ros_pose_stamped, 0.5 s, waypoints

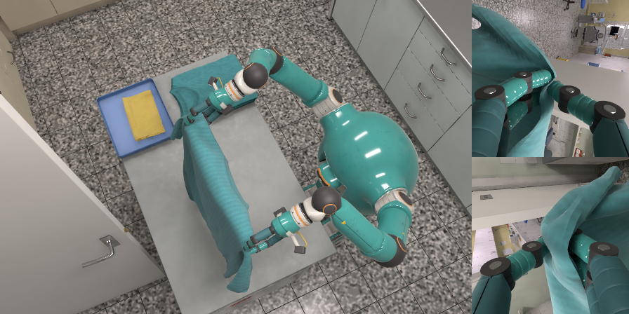R 596 -204 644, 88 -1 -47, -47 0 -88, 0, tips 0 -5 146, 12 5 147, -12 4 147. L 602 199 647, 89 0 -46, 46 0 89, 0, tips 0 4 142, 12 -7 145, -12 -8 145. Base. Camera 731 415 1794, -16 -37 -92, -90 43 -1
right_pose: {position: {x: 0.5961, y: -0.2043, z: 0.6439}, orientation: {x: -0.604, y: 0.608, z: -0.366, w: 0.362}}
right_gripper: {position: 0.0000}
right_thumb: {thumb_x: 0.0000, thumb_y: -0.0054, thumb_z: 0.1460}
right_index: {index_x: 0.0115, index_y: 0.0049, index_z: 0.1473}
right_middle: {middle_x: -0.0115, middle_y: 0.0043, middle_z: 0.1470}
left_pose: {position: {x: 0.6018, y: 0.1993, z: 0.6471}, orientation: {x: 0.605, y: 0.605, z: 0.366, w: 0.366}}
left_gripper: {position: 0.0000}
left_thumb: {thumb_x: 0.0000, thumb_y: 0.0044, thumb_z: 0.1423}
left_index: {index_x: 0.0115, index_y: -0.0073, index_z: 0.1450}
left_middle: {middle_x: -0.0115, middle_y: -0.0080, middle_z: 0.1455}
base: {forward: 0.0000, left: 0.0000, turn_left: 0.000}

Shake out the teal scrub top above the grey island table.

right_pose: {position: {x: 0.6055, y: -0.2052, z: 0.6613}, orientation: {x: -0.600, y: 0.604, z: -0.373, w: 0.370}}
right_thumb: {thumb_x: 0.0000, thumb_y: 0.0190, thumb_z: 0.1315}
right_index: {index_x: 0.0115, index_y: -0.0152, index_z: 0.1368}
right_middle: {middle_x: -0.0115, middle_y: -0.0146, middle_z: 0.1374}
left_pose: {position: {x: 0.6109, y: 0.2013, z: 0.6643}, orientation: {x: 0.604, y: 0.599, z: 0.371, w: 0.372}}
left_thumb: {thumb_x: 0.0000, thumb_y: -0.0102, thumb_z: 0.1339}
left_index: {index_x: 0.0115, index_y: 0.0054, index_z: 0.1385}
left_middle: {middle_x: -0.0115, middle_y: 0.0067, middle_z: 0.1390}
base: {forward: -0.0001, left: 0.0001, turn_left: 0.000}
